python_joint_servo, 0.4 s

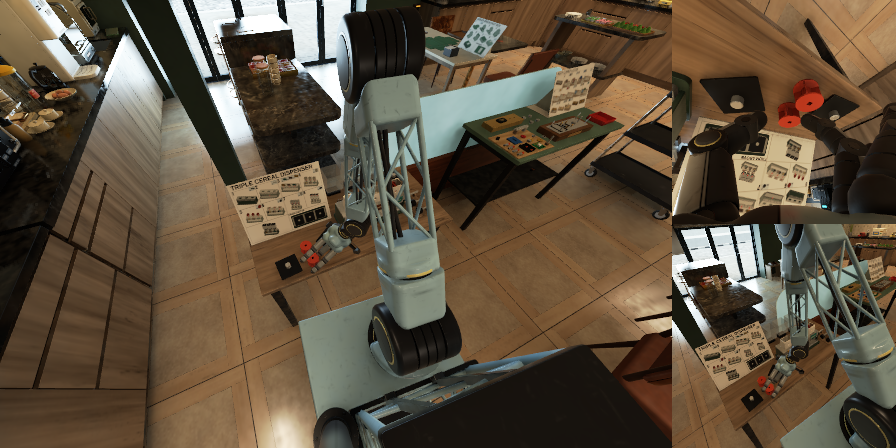R joints 0 37 -4 145 -52 -31 -78, 503 75 101, 31 36 -88, -61 79 10, 46, tips 0 -35 176, 30 125 157, 0 34 178, -30 124 157. Torso joints 555. Base. Camera 10 182 937, 57 -18 -80, -30 -96 0
arm.servo_j([0.008, 0.647, -0.062, 2.537, -0.900, -0.547, -1.366])
arm.gripper.move(0.046)
arm.move_thumb(0.000, -0.035, 0.176)
arm.move_index(0.030, 0.125, 0.157)
arm.move_middle(0.000, 0.034, 0.178)
arm.move_ring(-0.030, 0.124, 0.157)
torso.move(0.555)
base.move(0.000, 0.000, 0.000)

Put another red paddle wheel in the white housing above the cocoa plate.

arm.servo_j([0.020, 0.754, -0.067, 2.517, -1.039, -0.698, -1.565])
arm.move_index(0.030, 0.124, 0.157)
arm.move_middle(0.000, 0.033, 0.178)
